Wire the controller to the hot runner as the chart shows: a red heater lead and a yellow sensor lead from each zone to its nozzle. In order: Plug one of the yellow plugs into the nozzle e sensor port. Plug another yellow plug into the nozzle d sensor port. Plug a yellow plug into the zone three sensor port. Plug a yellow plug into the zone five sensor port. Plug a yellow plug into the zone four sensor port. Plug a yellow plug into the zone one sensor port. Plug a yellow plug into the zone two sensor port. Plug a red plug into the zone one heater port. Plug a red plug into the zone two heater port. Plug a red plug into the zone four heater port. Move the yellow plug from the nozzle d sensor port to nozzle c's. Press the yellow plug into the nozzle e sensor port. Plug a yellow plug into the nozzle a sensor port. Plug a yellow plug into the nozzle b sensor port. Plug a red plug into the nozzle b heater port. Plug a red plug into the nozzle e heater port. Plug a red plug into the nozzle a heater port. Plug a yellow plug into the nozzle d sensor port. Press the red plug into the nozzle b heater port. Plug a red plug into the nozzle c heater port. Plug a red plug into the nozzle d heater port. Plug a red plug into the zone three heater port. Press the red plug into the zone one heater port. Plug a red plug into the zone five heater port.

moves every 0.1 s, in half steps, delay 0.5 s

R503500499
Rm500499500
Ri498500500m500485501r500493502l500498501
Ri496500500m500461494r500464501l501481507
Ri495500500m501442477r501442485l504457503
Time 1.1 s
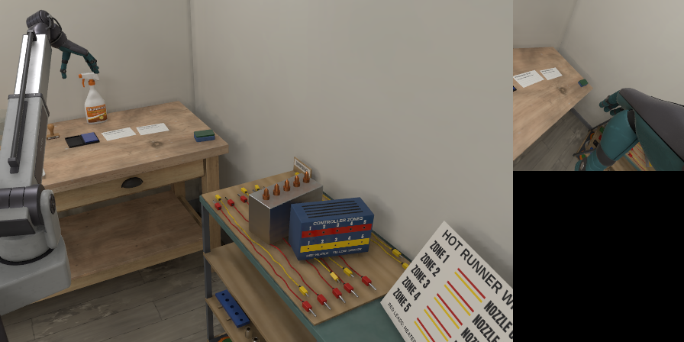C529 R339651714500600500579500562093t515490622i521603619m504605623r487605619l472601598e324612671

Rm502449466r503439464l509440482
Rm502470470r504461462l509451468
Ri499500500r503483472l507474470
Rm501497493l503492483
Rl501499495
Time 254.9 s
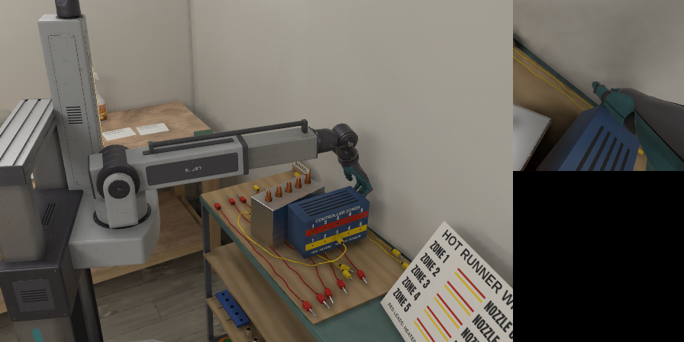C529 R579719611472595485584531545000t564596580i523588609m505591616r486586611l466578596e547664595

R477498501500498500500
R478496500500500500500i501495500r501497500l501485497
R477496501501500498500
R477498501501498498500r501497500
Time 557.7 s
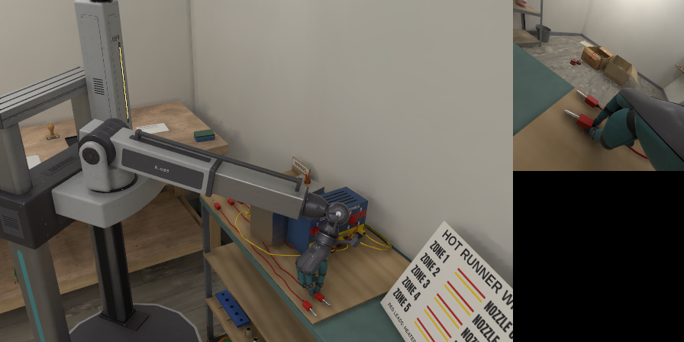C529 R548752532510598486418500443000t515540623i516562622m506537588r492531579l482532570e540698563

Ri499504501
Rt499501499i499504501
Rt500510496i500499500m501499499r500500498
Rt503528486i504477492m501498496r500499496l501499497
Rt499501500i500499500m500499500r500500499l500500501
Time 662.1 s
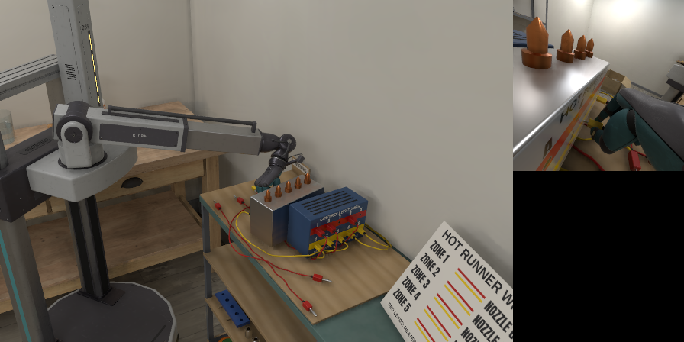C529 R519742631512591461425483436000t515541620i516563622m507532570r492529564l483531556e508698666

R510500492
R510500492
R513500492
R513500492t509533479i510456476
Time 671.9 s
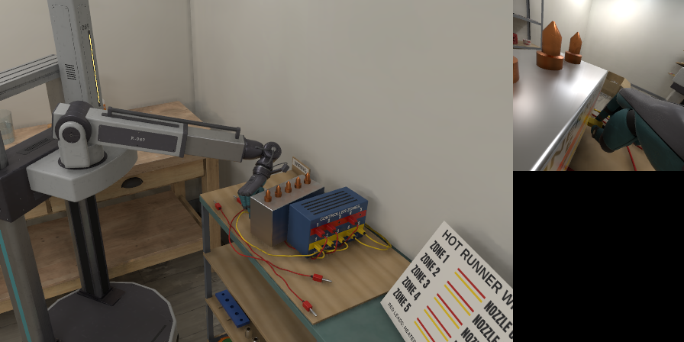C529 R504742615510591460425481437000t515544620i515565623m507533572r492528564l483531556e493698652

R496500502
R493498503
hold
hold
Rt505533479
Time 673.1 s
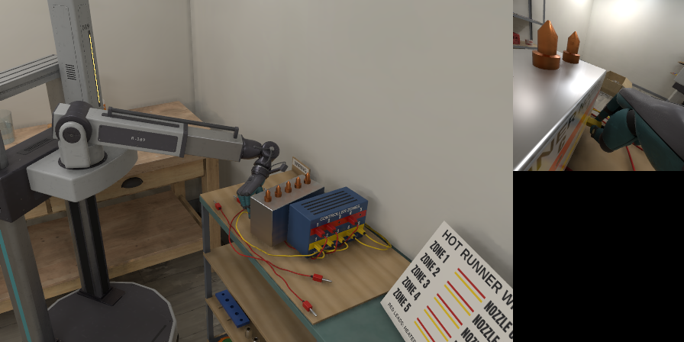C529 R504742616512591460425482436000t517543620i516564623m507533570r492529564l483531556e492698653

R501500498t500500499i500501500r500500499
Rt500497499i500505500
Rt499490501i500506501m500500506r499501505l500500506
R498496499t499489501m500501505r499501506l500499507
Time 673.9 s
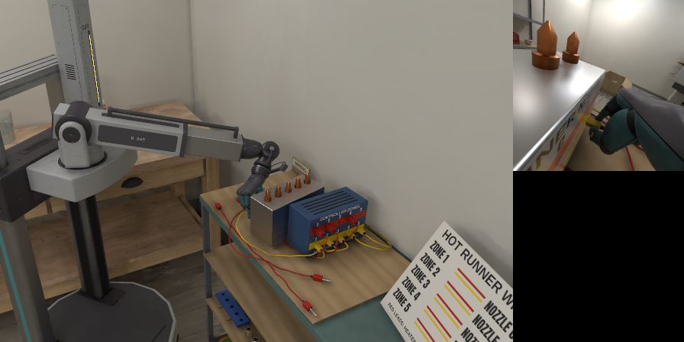C529 R504742616512591460425482436000t517540620i515567623m507533570r492529565l483531556e492698653

R505472528507466497500i500497500m500501505r500501503
R509476530509464497500i500497500m500501505
R510482531508464498500m499502503r500501501
R510488531508466498500l501500501
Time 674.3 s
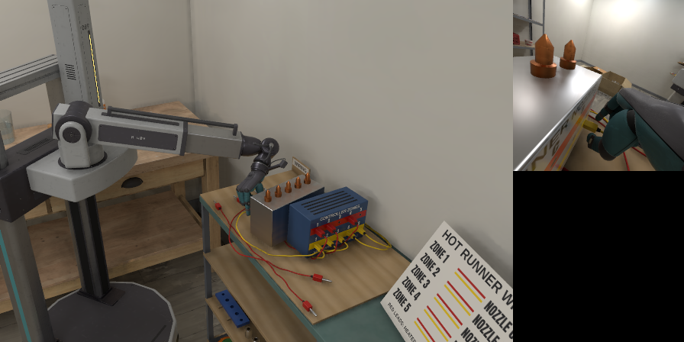C529 R503739617512591461426482436009t515528622i516571623m507534580r492530572l482531564e491695654

R509494530507466497500m500501501
R508498527506464499500
R507498529504462501500
R507500529504464501500
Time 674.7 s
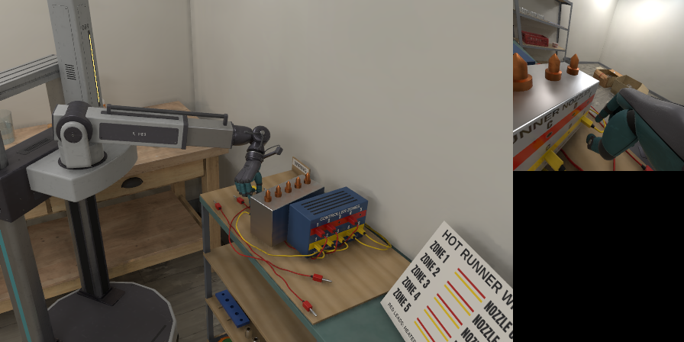C529 R504732624521593469442487419009t515528622i515568623m507535585r492530577l481532570e482687659

R506500526504464501500
R506500526504464501500
R506500526504464501500
R509500526504464501500
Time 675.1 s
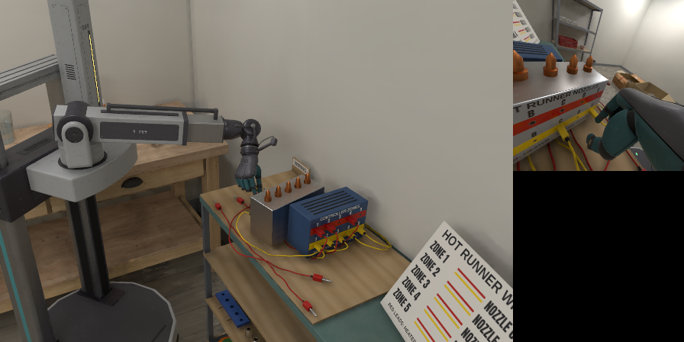C529 R506731631528594479462491408009t515528622i515567623m506536586r492531578l482532570e474684663

R508500524503464502500
R508500524504464501500
R506502523506464502500
R504502522506464502500
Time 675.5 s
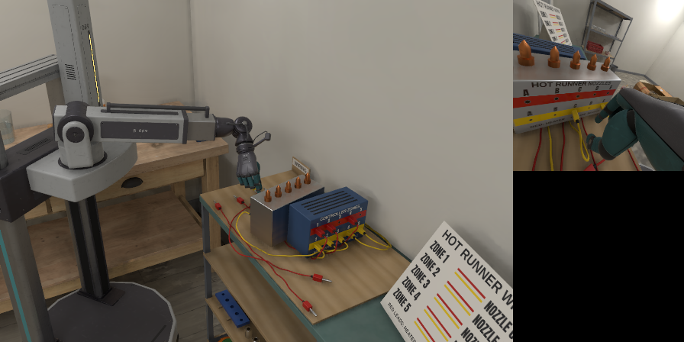C529 R508731639532595492493494400009t515528622i515567623m506536586r492531578l482532570e467683664

R504502522504464501500
R504502522504464501500
R504502522502464501500
R503502521500464500500
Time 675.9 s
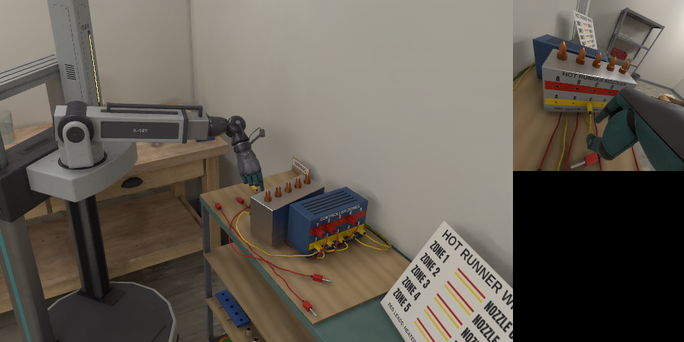C529 R510731645531595501517496402009t515528622i515567623m506536586r492531578l482532570e461682664

R503504521501464498500
R503504521503464499500
R503504521502464501500
R503506521500464500500
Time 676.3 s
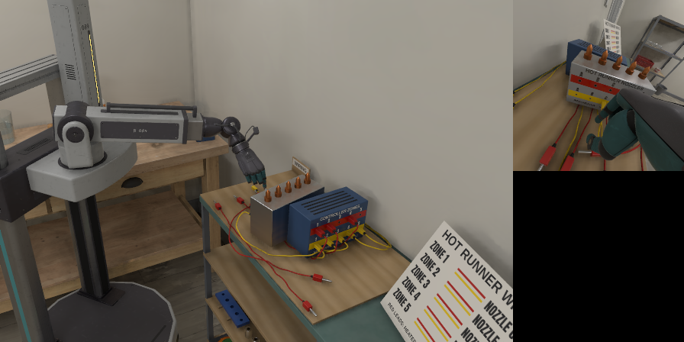C529 R511731652527595514546500411009t515528622i515567623m506536586r492531578l482532570e457682661

R503506521501464498500
R501508520502464501500
R500508517502464501500
R500508517502464501500
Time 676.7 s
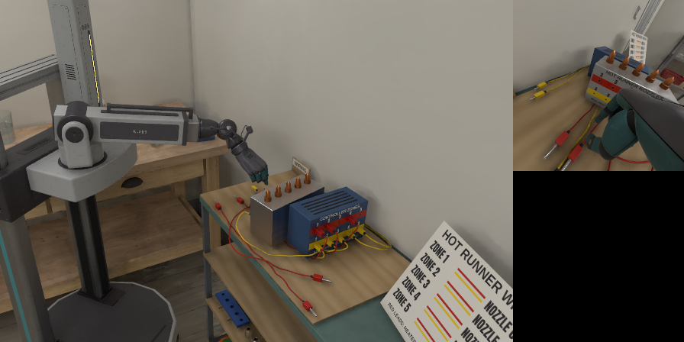C529 R511732657523595520567499425009t515528622i515567623m506536586r492531578l482532570e454682659

R498508518502464501500
R496510517502464501500
R495510514503464499500
R495510514503464499500
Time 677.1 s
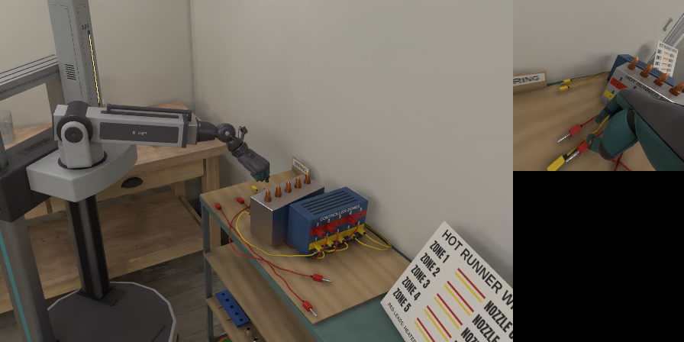C529 R511734663516595526586500449009t515528622i515567623m506536586r492531578l482532570e453684656

R494512513500464500500
R494514513500464500500
R494514513502464501500
R494514513502464501500
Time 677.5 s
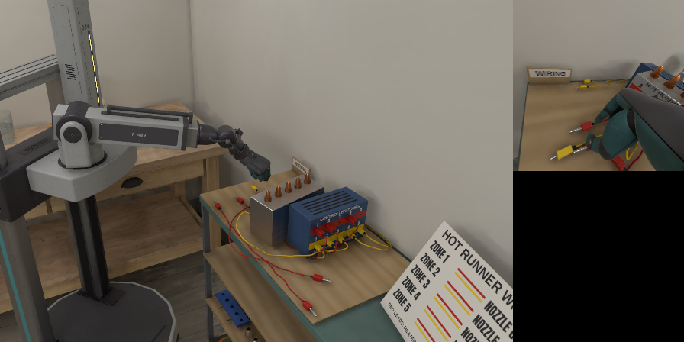C529 R510736667508595529597500475009t515528622i515567623m506536586r492531578l482532570e454685652

R494516513502464501500
R494518513502462501500
R495518511502464501500
R493518510500466500500
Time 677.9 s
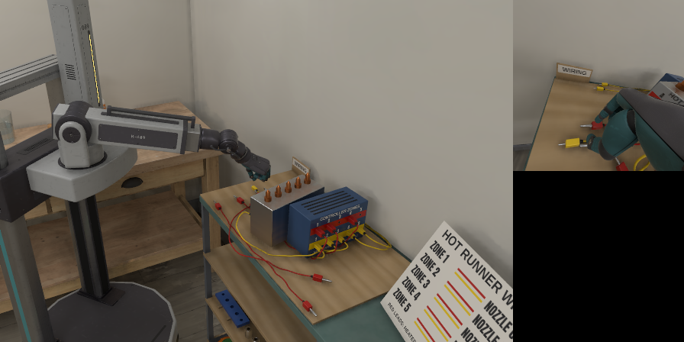C529 R509738671500595530600500502009t515528622i515567623m506536586r492531578l482532570e457687649

R494514508500472500500
R497510505502480501500
R500506500502490501500
hold
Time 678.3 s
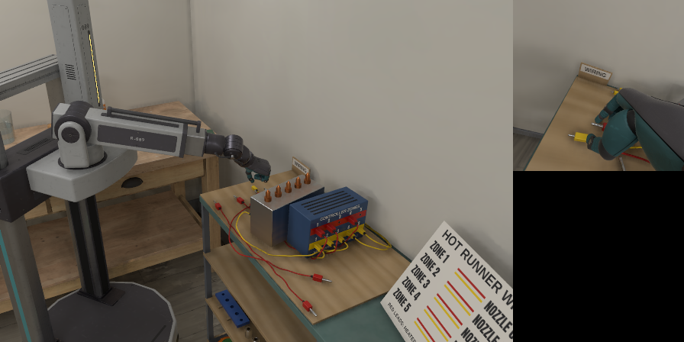C529 R507742674491595529595500530009t515528622i515567623m506536586r492531578l482532570e461691646

hold
hold
R498506496
R496514495
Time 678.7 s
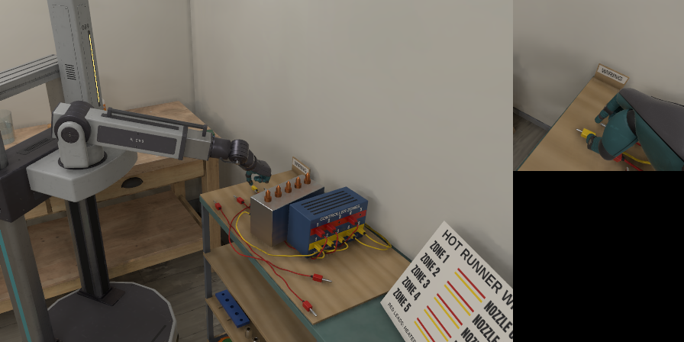C529 R505745676486595527588500548009t515528622i515567623m506536586r492531578l482532570e466693644

R496518495
R498518496500498500500
R499518497
R499518497
R499512497
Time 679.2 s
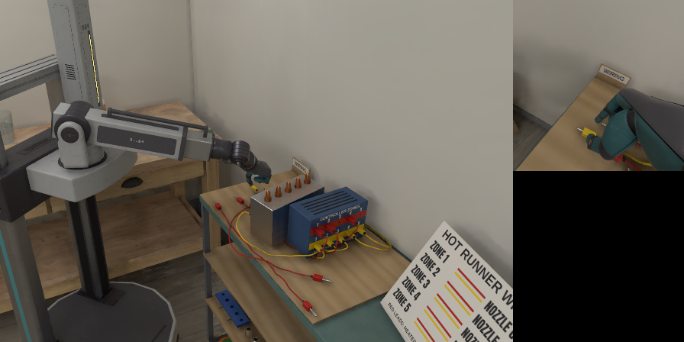C529 R505746676485595527586500550009t515528622i515567623m506536586r492531578l482532570e466694644

hold
hold
hold
Rt499502500i500498500
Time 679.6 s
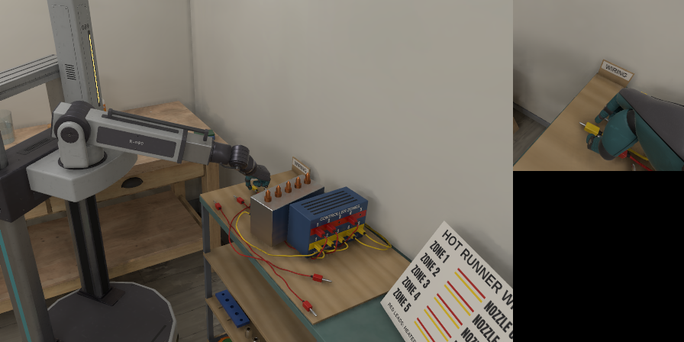C529 R504750676484595527586500551009t515528622i515567623m506536586r492531578l482532570e466697644

Rt500505500i501494499
hold
Rt500505500
Rt500504500i500501500
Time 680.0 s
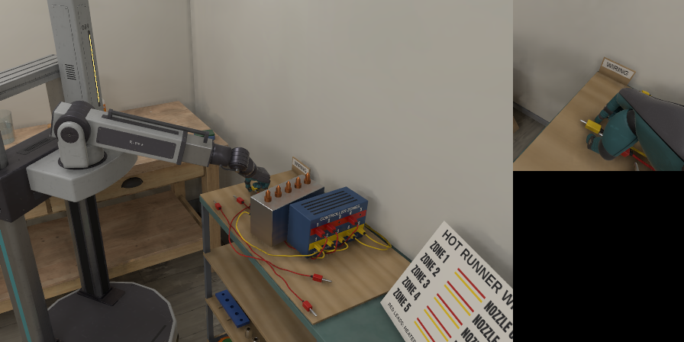C529 R504752676484595527586500551009t515528622i515567623m506536586r492531578l482532570e466699644

Rt500504500i500503501
Rt500504500
Rt500504500
Rt500504500i500498500
Rt500505500i500495499
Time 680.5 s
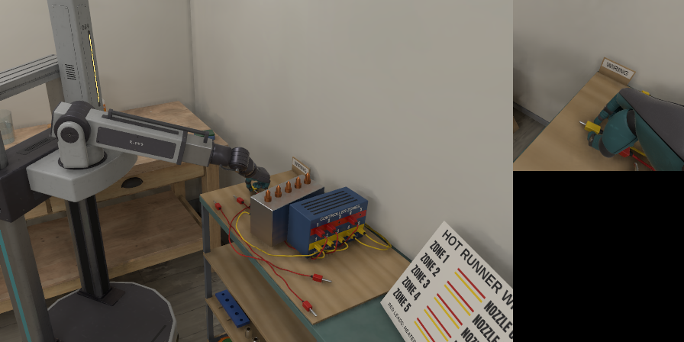C529 R504752676484595527586500551002t515532622i516561622m506536586r492531578l482532570e466699644

Rt499500500i500498500
Rt501516493i502484496m500499498r500500498l501500499
Rt504531482i506468488m500498496r500499496l501499497
Rt507541471i509457477m500498496l502499496
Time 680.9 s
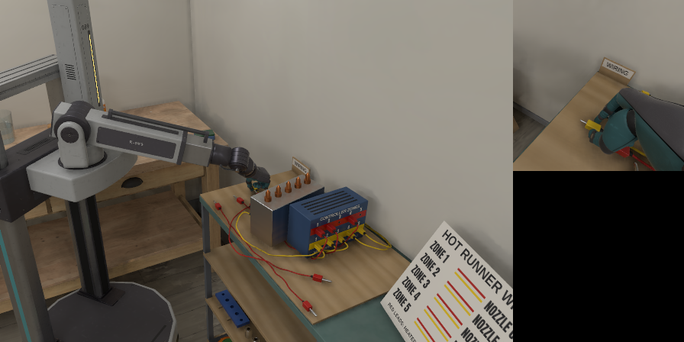C529 R504752676484595527586500551000t515537622i516564623m506536586r492531578l482532570e466699644

Ri509459478m500498496r500499496l502499496
R501498498500502500500t507542471i509458476m500498496r500499496l502499496
R505494496500508500500m500498496r500499496l501499496
R509488497500516500500m500498496r500499496l501499496
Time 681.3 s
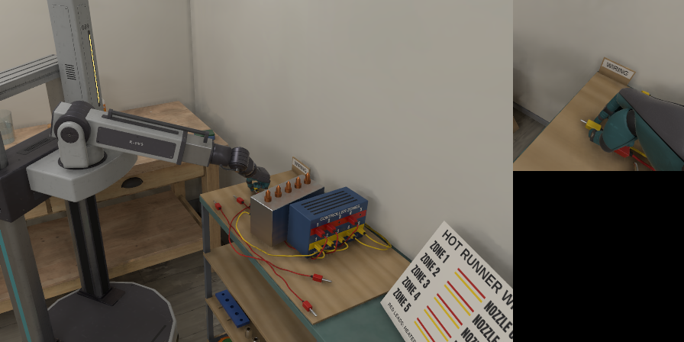C529 R504752676484595527586500551000t515538622i516562622m506536586r492531578l482532570e466699644

R515484496500526500500m500498496r500499496l501500497
R518480495500534500500m500499496r500499496l501500497
R519480496500536500500m501499496r500499496l500500498
R521480497501536498500t508541471m501499496r500499496l500500498
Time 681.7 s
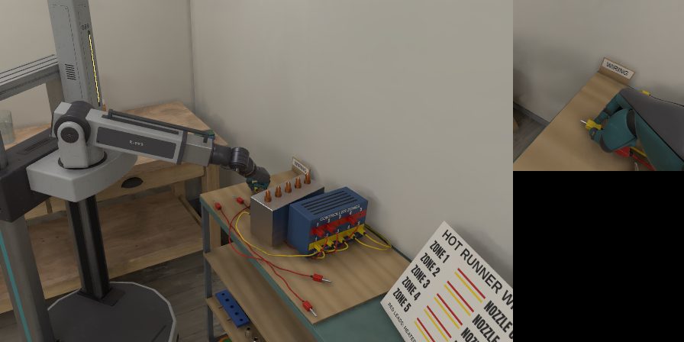C529 R504752676484595527586500550000t515540622i516561622m506535584r492530573l483531565e466699644

R524482497501536498500m501499496r500500496l500501499
R524484497500534500500
R526486501500534500500m500499496l500501499
R528486502500536500500t508541472m500499496r499501498
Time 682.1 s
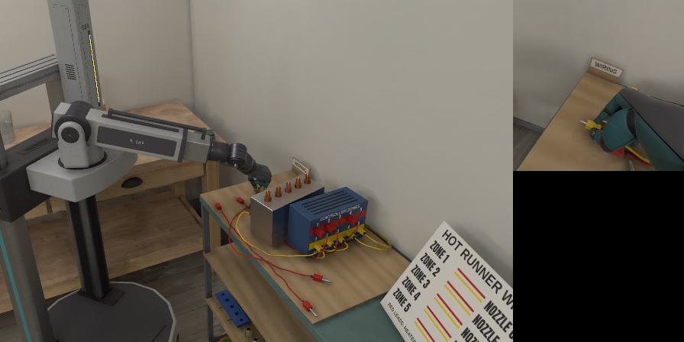C529 R507748675489595529594500534000t515540622i516561622m506535581r492528569l484530560e464696646

R530486501500536500500
R530486501500536500500m500499496r500501498
R529488500498534499500
R528490502498536499500m500499496r500500498
